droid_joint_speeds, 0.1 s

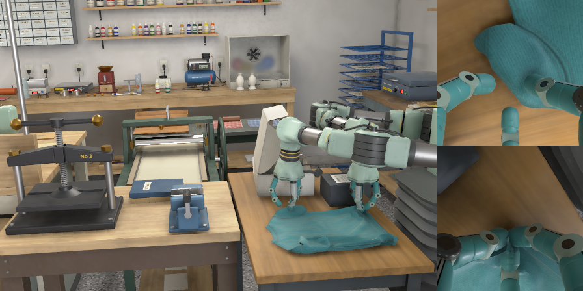R joints 94 27 -89 131 -118 107 138, 334 -74 25, -4 2 -100, -38 93 4, 2, tips 0 -10 144, 8 2 143, -8 4 143. L joints 97 -11 -97 52 -113 103 128, 560 -124 31, 4 -3 -100, -14 99 -4, 32, tips 0 24 146, 21 -12 147, -21 -12 147. Torso joints 267. Base. Camera 860 1265 622, -6 -96 -27, -100 7 -3

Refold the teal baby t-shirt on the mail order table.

[0.00, 0.00, 0.00, 0.00, 0.00, 0.00, 0.00, 0.90, 0.000, 0.000, 0.000, 0.000, 0.000, 0.000, 0.000, 0.000, 0.000, -0.03, -0.03, -0.01, -0.05, -0.01, -0.01, 0.04, 0.77, 0.000, 0.000, 0.000, 0.000, 0.000, 0.000, 0.000, 0.000, 0.000, 0.000, 0.000, 0.000, 0.00]
